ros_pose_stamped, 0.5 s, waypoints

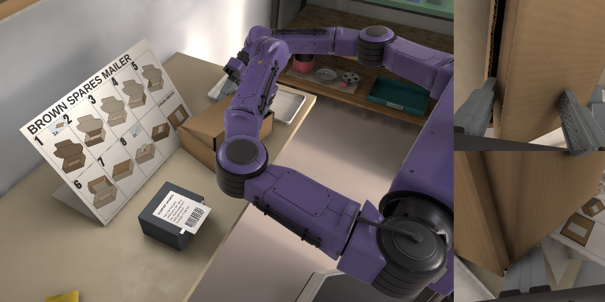R 680 -96 63, 10 79 -61, 7 60 79, 0. L 557 -64 109, 28 -5 -96, 95 -11 29, 71. Base. Camera 112 608 794, 42 -54 -73, -80 -60 -2
right_pose: {position: {x: 0.6801, y: -0.0959, z: 0.0630}, orientation: {x: 0.052, y: 0.895, z: 0.442, w: 0.028}}
right_gripper: {position: 0.0000}
left_pose: {position: {x: 0.5568, y: -0.0636, z: 0.1090}, orientation: {x: 0.741, y: 0.656, z: 0.091, w: 0.113}}
left_gripper: {position: 0.0708}
base: {forward: 0.0000, left: 0.0000, turn_left: 0.000}

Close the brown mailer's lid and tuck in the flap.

right_pose: {position: {x: 0.6796, y: -0.0955, z: 0.0622}, orientation: {x: 0.052, y: 0.895, z: 0.443, w: 0.028}}
left_pose: {position: {x: 0.5531, y: -0.0626, z: 0.1006}, orientation: {x: 0.749, y: 0.662, z: 0.020, w: 0.028}}
left_gripper: {position: 0.0737}
